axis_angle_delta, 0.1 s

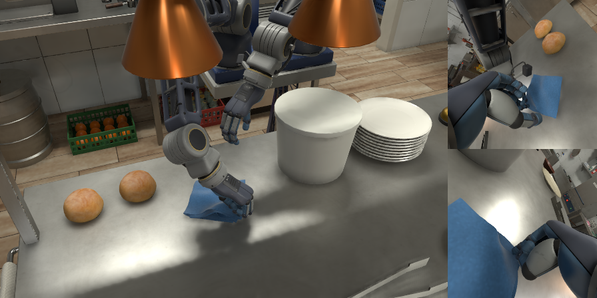R 782 -325 12, 0 0 -100, 56 83 0, 0, tips 17 37 67, 15 38 104, 5 37 62, -8 34 55. L 664 -284 152, -1 0 -100, -47 88 0, 44, tips 13 -11 105, 18 -68 105, 3 -68 105, -11 -67 103. Camera 1358 -541 677, -75 24 -61, 33 95 -3

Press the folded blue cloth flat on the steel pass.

right position: 0.0 -0.2 -0.2; rotation: -0.20 0.92 0.33 0.1; thumb: 0.1 0.0 0.1; index: 0.0 0.3 0.1; middle: 0.0 -0.1 0.1; ring: 0.0 0.0 0.0
left position: 0.0 0.0 0.0; gripper: 4.4; thumb: 0.0 0.0 0.0; index: 0.0 0.0 0.0; middle: 0.0 0.0 0.0; ring: 0.0 0.0 0.0
